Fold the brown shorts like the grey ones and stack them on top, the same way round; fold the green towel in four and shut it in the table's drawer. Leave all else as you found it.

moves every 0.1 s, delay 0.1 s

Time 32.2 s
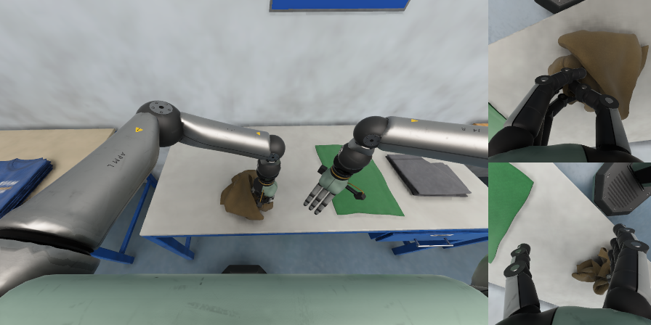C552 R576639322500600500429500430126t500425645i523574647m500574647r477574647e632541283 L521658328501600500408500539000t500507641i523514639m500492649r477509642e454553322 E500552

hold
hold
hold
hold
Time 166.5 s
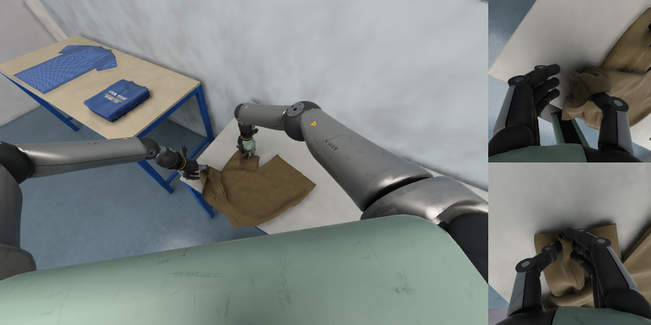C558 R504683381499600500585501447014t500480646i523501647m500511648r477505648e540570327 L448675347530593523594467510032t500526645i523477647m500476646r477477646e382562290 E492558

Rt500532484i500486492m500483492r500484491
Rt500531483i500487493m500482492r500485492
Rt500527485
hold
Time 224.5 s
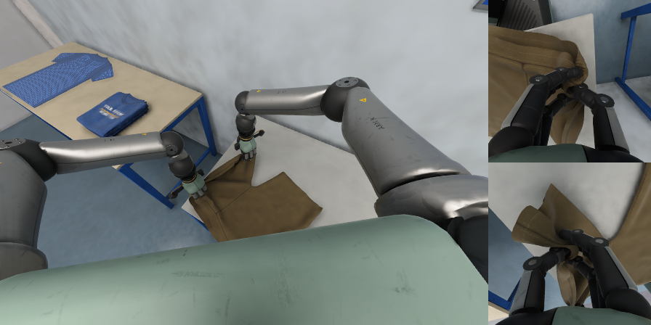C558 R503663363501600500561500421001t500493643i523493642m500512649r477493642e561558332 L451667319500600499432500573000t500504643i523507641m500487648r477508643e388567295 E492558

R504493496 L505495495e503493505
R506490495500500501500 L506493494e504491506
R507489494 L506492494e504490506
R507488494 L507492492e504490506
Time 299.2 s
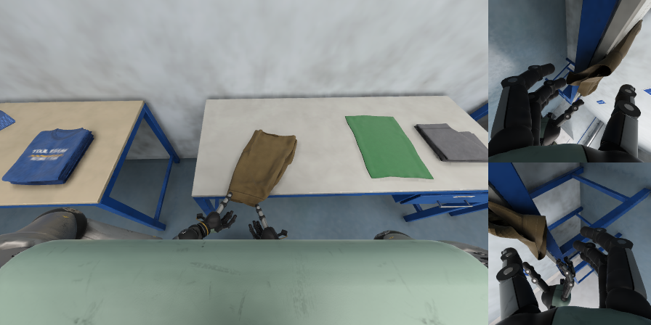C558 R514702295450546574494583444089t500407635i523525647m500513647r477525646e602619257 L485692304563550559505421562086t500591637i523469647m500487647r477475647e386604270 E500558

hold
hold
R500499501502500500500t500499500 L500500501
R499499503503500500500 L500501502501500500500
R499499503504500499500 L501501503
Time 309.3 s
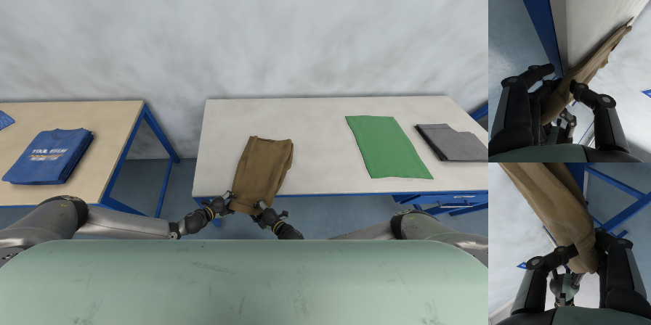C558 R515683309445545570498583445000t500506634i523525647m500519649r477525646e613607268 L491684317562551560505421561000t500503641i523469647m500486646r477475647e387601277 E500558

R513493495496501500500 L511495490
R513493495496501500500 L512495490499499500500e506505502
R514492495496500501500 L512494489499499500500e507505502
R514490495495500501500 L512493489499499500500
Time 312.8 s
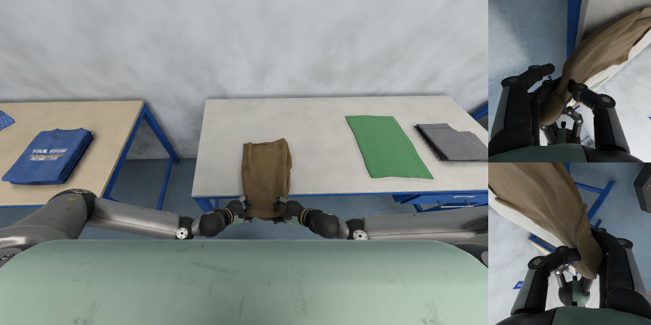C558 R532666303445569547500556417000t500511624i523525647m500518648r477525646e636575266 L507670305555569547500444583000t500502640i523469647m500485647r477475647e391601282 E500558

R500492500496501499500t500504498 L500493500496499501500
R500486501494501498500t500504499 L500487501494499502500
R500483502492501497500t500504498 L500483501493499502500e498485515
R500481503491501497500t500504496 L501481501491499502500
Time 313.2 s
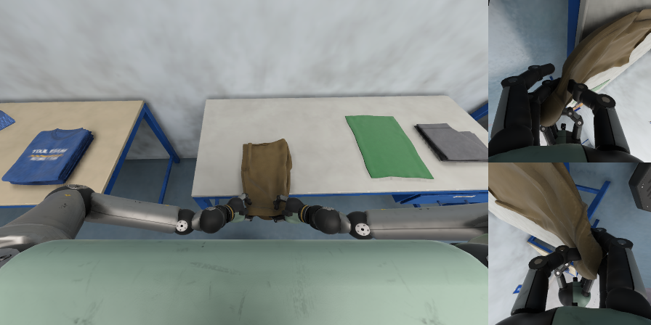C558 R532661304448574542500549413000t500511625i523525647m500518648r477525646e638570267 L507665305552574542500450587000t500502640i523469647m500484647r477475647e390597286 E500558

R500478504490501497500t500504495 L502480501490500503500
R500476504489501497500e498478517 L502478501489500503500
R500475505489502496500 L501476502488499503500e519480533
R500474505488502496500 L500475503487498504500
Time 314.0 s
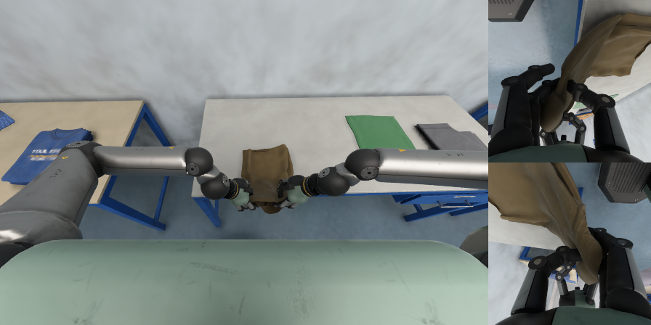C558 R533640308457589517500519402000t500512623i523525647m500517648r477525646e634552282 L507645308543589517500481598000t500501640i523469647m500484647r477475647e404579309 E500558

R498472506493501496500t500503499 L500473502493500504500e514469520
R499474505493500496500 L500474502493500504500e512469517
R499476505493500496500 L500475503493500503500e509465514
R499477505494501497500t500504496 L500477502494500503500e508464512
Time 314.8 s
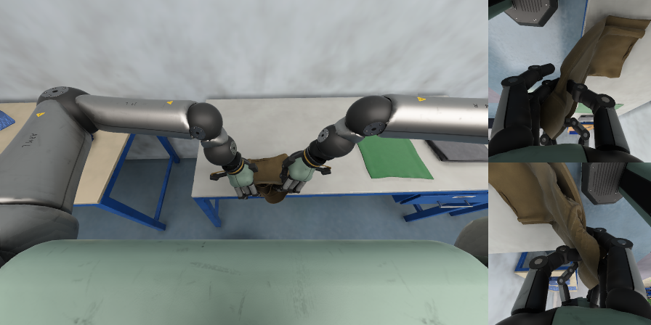C558 R533621312465594501500501400000t500512623i523525647m500518648r477525646e627538292 L508626311534594501500499600000t500501639i523469647m500484647r477475647e411552320 E500558

R499493501 L499493500e501494500
Rt500503497 L499497499499500500500e500498500
Rt500503498
L500499499
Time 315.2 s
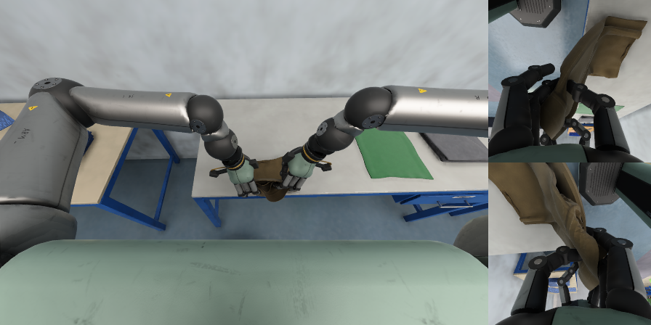C558 R533620313466594500500500400000t500512623i523525647m500517648r477525646e626537293 L508625311534594499500501600000t500501639i523469647m500484647r477475647e411550320 E500558

Rt500503499
Rt500503500
Rt500503499 L499499499
Rt500504497
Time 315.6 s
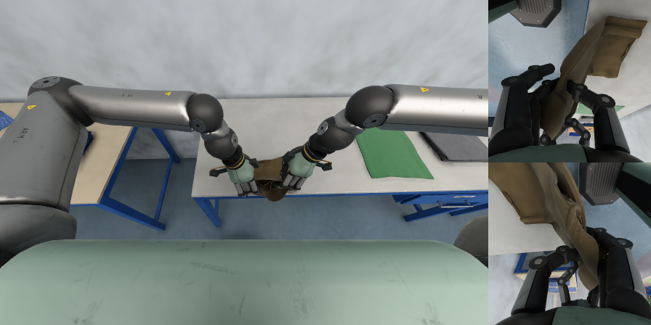C558 R533620313466594500500500400000t500512623i523525647m500518648r477525646e626537293 L508625311534594500500501600000t500501639i523469647m500484647r477475647e411550320 E500558

R499498498t500503496
hold
R499499499
hold
Rt500504497
hold
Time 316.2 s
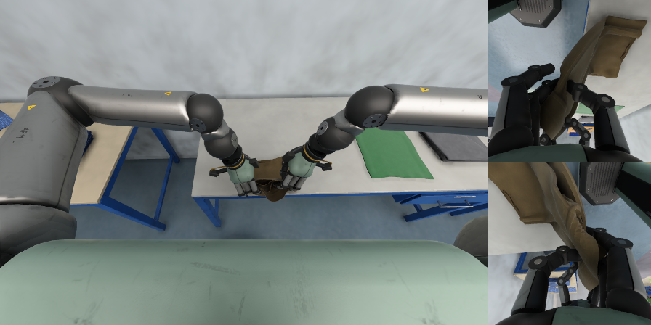C558 R532620313466594500500500400000t500512623i523525647m500517648r477525646e626537293 L508625311534594500500500600000t500501639i523469647m500484647r477475647e411550320 E500558

Rt500504498
R499495498 L499495498
R499489498499500500500t500503499 L499490498
R499485498498500499500 L499486497499500501500
R499483498 L499483496498500501500e502483502
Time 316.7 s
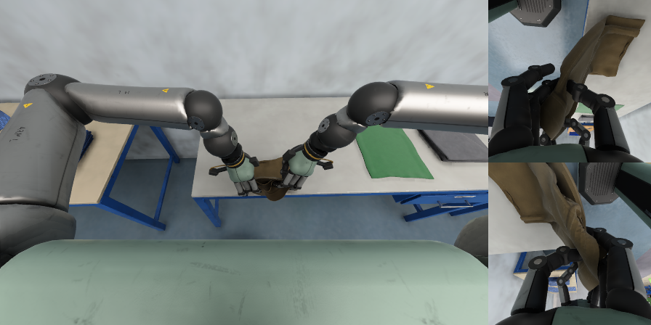C558 R532617312467594499500498400000t500512623i523525647m500517648r477525646e626535293 L508621310533594499500501600000t500501639i523469647m500484647r477475647e412548320 E500558

R499483499499500499500t500504497e498492501 L499483497e501478500
R499485499499500499500t500504496e499490500 L499485497499500501500e502480501
R499490498 L499490498e501488500
R499495499499500500500 Le499495500
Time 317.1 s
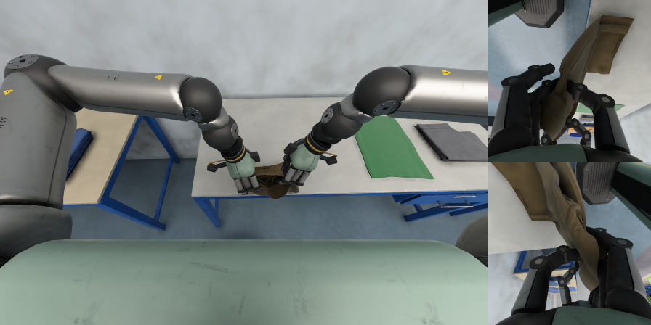C558 R532611312468595497500497400000t500512623i523525647m500517648r477525646e625531293 L508615310532595498500503600000t500501639i523469647m500484647r477475647e412540320 E500558

hold
R500499499
Rt500503497
Rt500503498
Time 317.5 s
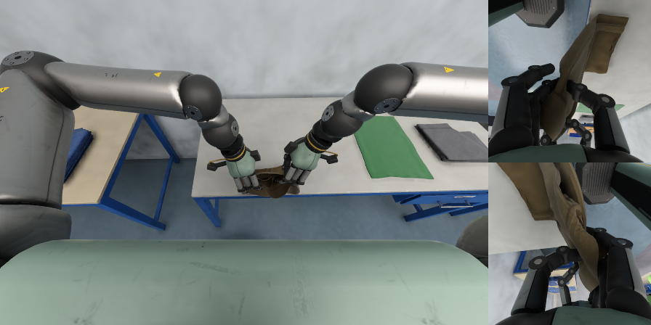C558 R532611312467594497500496400000t500512623i523525647m500517648r477525646e626531293 L508615310532595497500503600000t500501639i523469647m500484647r477475647e412540320 E500558

hold
Rt500503499
Rt500503500
Rt500503499
Rt500504497
Rt500504496
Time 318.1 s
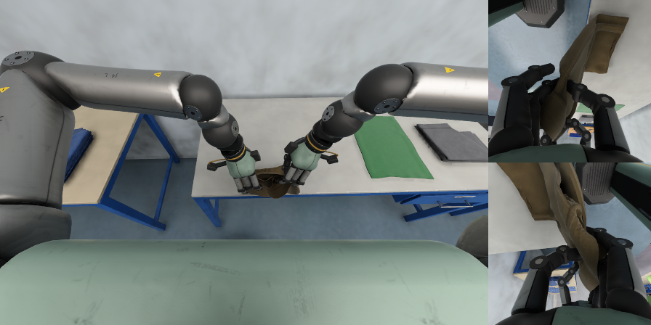C558 R532611312467594497500496400000t500512623i523525647m500517648r477525646e626531293 L508615310532595497500503600000t500501639i523469647m500484647r477475647e412540320 E500558

R499502499 L499503498
R499508499 L499508499
R499513500 L499511500500500499500
R500514501 L499513501
R500514502t500503497 L499514501
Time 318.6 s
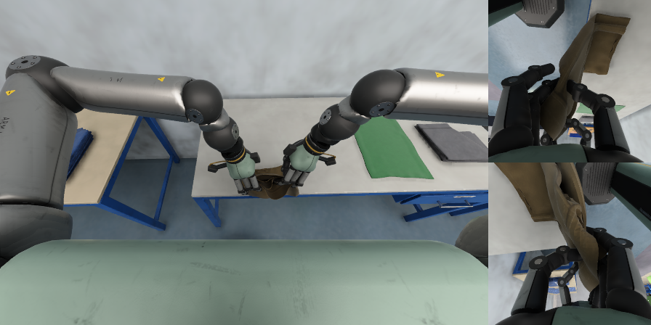C558 R532615313467594496500496400000t500512623i523525647m500517648r477525646e625534294 L508619310533594497500503600000t500501639i523469647m500484647r477475647e412543320 E500558

R499514503501500501500t500503498 L499514502500500499500
R500514504 L500514502
R500514505t500503499 L499513503500500499500
R500511508t500503500 L499511505
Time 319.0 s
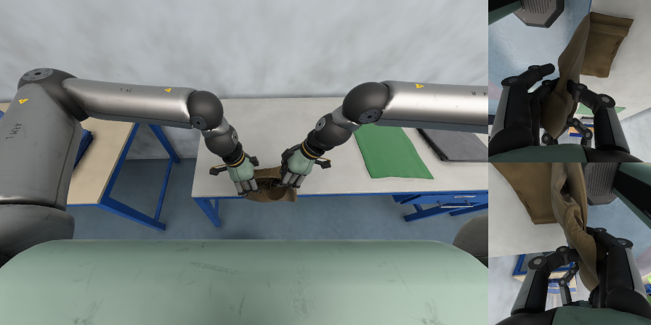C558 R533622315466594497500497400000t500512623i523525647m500517648r477525646e625538295 L508626312534594497500503600000t500501639i523469647m500484647r477475647e411548320 E500558

R500509510500500501500t500503499 L499510507
R500507513t500504497 L499509510500500499500
R500506517t500504496 L499508513
R499505521e494499508 L498506517500500499500
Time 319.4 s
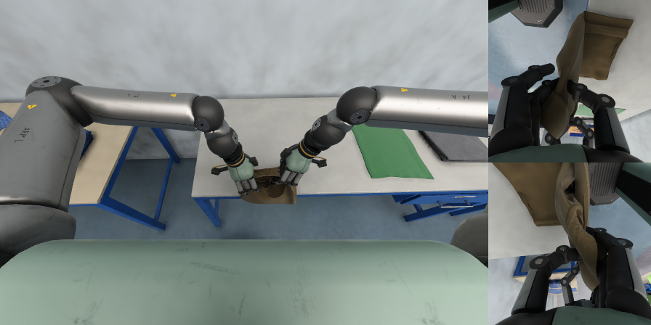C558 R533626320465594497500496400000t500512623i523525647m500517648r477525646e624540296 L508630316535594496500504600000t500501639i523469647m500484647r477475647e410551319 E500558

R499505524500500501500e493500508 L498505521
R499506525e491502509 L498506522500500499500
R500508523 L499507521
R500509522500500501500t500503497 L499509520500500499500
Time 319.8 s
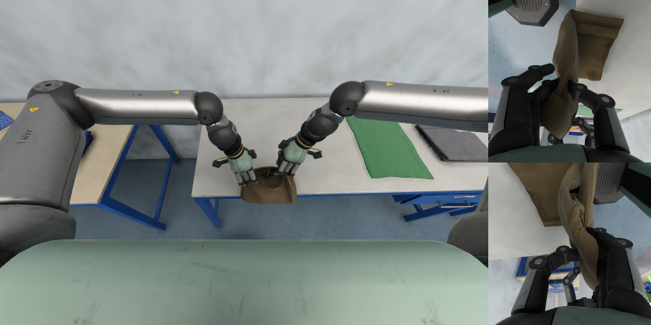C558 R532630331464593496500496400000t500512623i523525647m500517648r477525646e620541300 L508634325536593496501504600000t500501639i523469647m500484647r477475647e410552319 E500558

R500509521t500503498 L499509519499500499500
R500511521499500501500 L499510519499500498500
R500512521499500501500t500503499 L499511519499500498500
R500514521499501502500t500503500 L498512519
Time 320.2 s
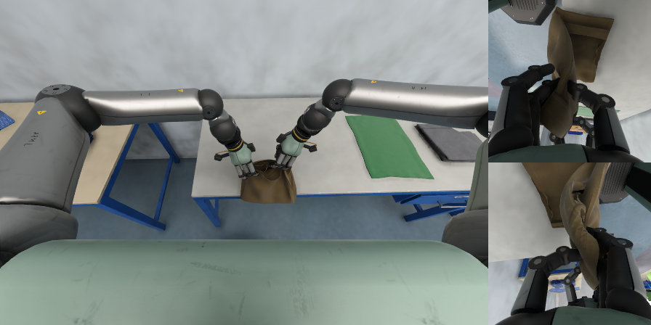C558 R532635341463593495501495400000t500512623i523525647m500517648r477525647e616544304 L508638334538592494501506600000t500501639i523469647m500484647r477475647e411555319 E500558

R500514520499501502500t500503499 L498513518499500499500e507504502
R500515518499500501500t500504497 L499514517499500498500e505504501
R500515518499500501500t500503496 L499514516499499498500
R500516518499500501500 L498514515499499498500
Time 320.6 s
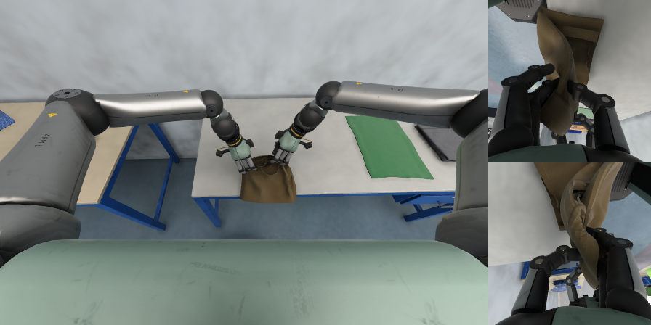C558 R532642350461592493500493400000t500512623i523525647m500518648r477526647e611548307 L508644343540592493501508600000t500501639i523469647m500484647r477475647e414557320 E500558

R500517517499500501500 L498515515499500498500
R500517515499501501500 L499516514499500499500
R500517513499501502500t500504497 L499516512498500499500
R500518512499500502500 L499516510
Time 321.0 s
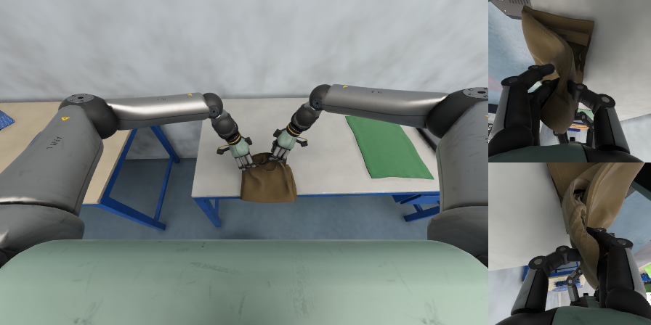C558 R533650357459591491500490400000t500512623i523525647m500517648r477526647e606552311 L508651350541591491500510600000t500501639i523469647m500484647r477475647e418561320 E500558

R501518510499500501500t500504498 L499517508499500499500
R500517508499500500500t500503499 L499517507499500498500
R500518507499500500500 L499517506498500498500
R500518506499501501500t500503500 L499516505
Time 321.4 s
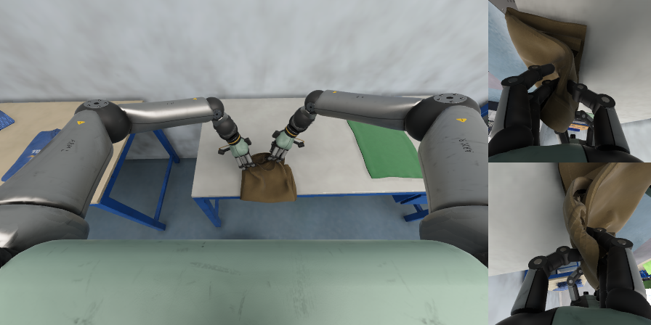C558 R533658362457590489501488401000t500513623i523525647m500518648r477526647e599557314 L508659354543589489501512599000t500501639i523469647m500484647r477475647e422565320 E500558

R500517505499501501500t500503499 L499515504499499500500
R500516503499500500500t500504497 L499515502499499500500
R500515502499500500500t500503496 L499514501499500499500
R500513502498500500500 L499513501498500500500
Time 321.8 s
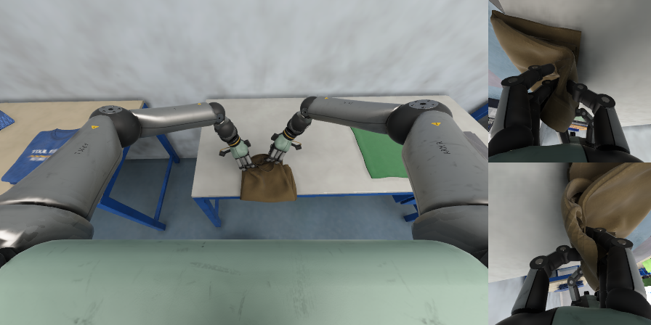C558 R533665364457589487500486401000t500512623i523525647m500518648r477526647e595561315 L508665356544589487500514599000t500501639i523469647m500484647r477475647e425568320 E500558

R500512501 L499512500498500500500
R500512500499500500500 L499511500
R500511500 L499510499499500500500
R500507499499500500500t500504498 L500506499
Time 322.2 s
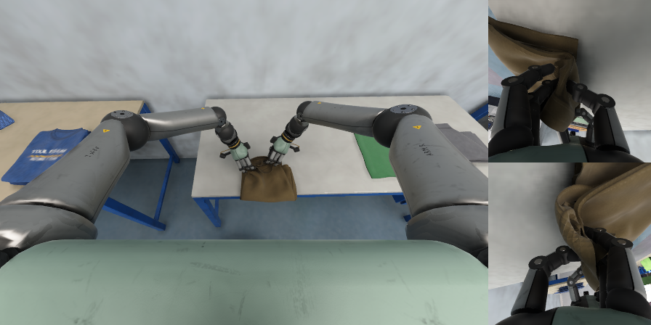C558 R533672365456589485500484401000t500512622i523525647m500517648r477526647e589566316 L508672357544588485500517599000t500500639i523469647m500484647r477475647e429572320 E500558

R500503499 L499502499
Rt500503499
hold
R500498498t500503500
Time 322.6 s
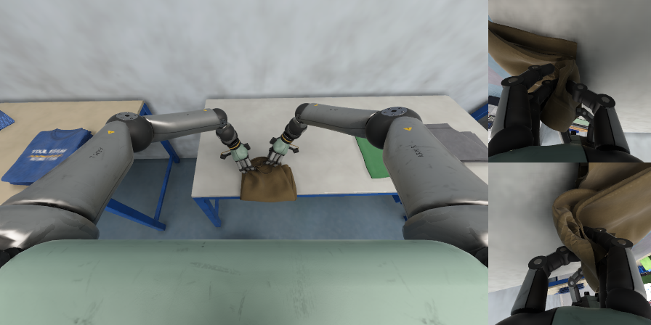C558 R533674366456589484501483402000t500512622i523525647m500517648r477526647e588567316 L508673357544588484500518598000t500500639i523469647m500484647r477475647e430572320 E500558

R500499498498500499500t500503499 L499500499498500500500
R500501499495500499500t500504497 L499500499494500501500
R500502500491500499500t500503496 L499501499491501501500
R500503499489500499500 L499501500489501501500
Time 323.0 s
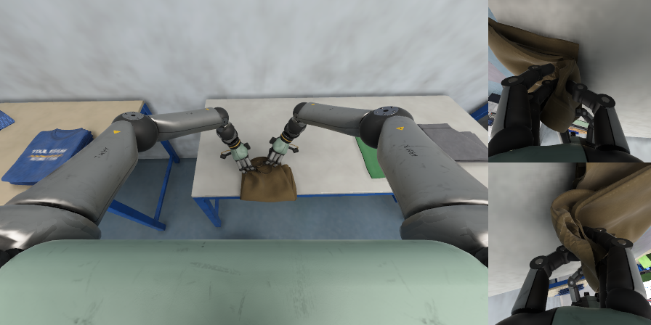C558 R533675366457588477500475403000t500512623i523525647m500517648r477526647e580568319 L508674357543587477501525597000t500500639i523469647m500484647r477475647e436572321 E500558

R500503499488501499500e445515504 L499502500488500501500
R500502500488501498500 L499502499488500501500
R498499501491500499500e456523494 L499502499489500501500
R498497500494500499500t500504498e485511496 L499499500492500501500
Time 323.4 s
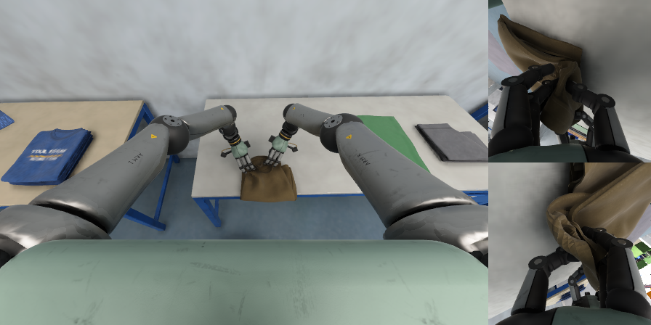C558 R532676366459583463500459409000t500512622i523525647m500517648r477526647e560575318 L507675357542582461500543590000t500500639i523469647m500483648r477475647e460576317 E500558

R501498496496500499500 L500496498495501501500e521513489
Rt500503499 L499497497e510508494
hold
Rt500503500
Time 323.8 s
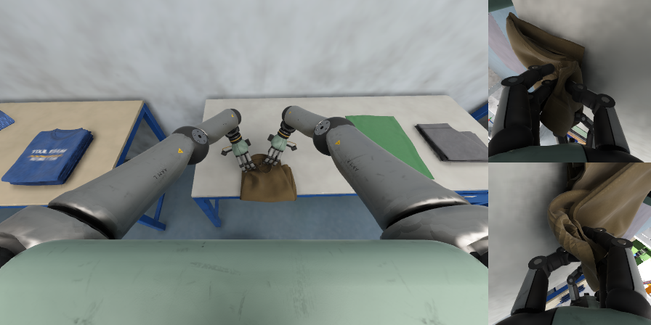C558 R532676366459582459500455411000t500513622i523525647m500517648r477526647e559576319 L507674358541581457500547588000t500500639i523469647m500483648r477475647e466579314 E500558

L498499496500500500500
Rt500503497
Rt500503496e502500500
R501497496 L499497495
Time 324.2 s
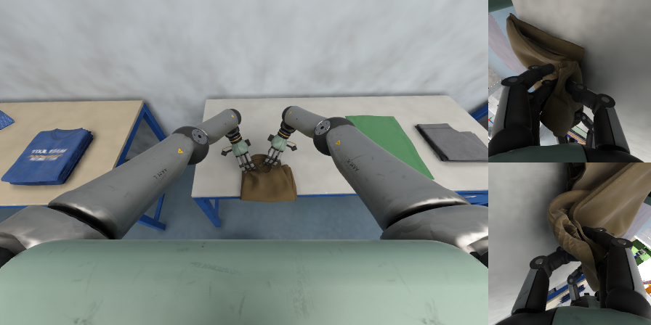C558 R532676366459582459499455410000t500512622i523525647m500517648r477526647e560575319 L508675358541581457500547588000t500500639i523469647m500483648r477475647e466579314 E500558

L499496495
hold
R500497497t500504497 L498498497
Rt500504498
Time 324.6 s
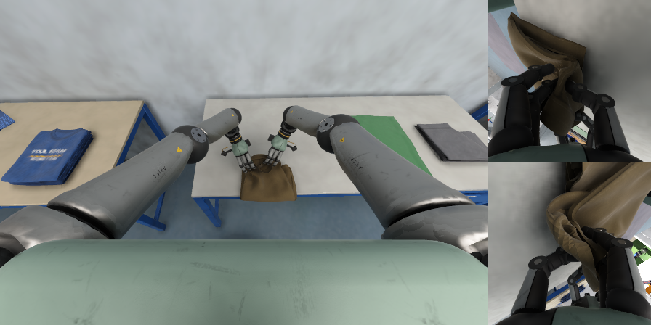C558 R533676365459582460499455410000t500512622i523525647m500517648r477526647e561574319 L508674357541581457500547588000t500500639i523469647m500483648r477475647e466578315 E500558

hold
Rt500503499 Lt500499501m500508497
Lt500521506m500492499
Rt500503500 Lt500522506
Lt500521505
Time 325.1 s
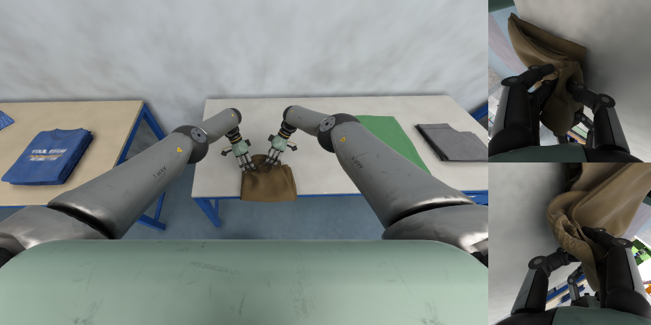C558 R533676365459582460499456410000t500513622i523525647m500517648r477526647e561573319 L508674357541581457500547588002t500503640i523469647m500483647r477475647e466578315 E500558

Rt500503497 Lt500521503
Rt500503496 Lt500521501
Lt500517500
hold
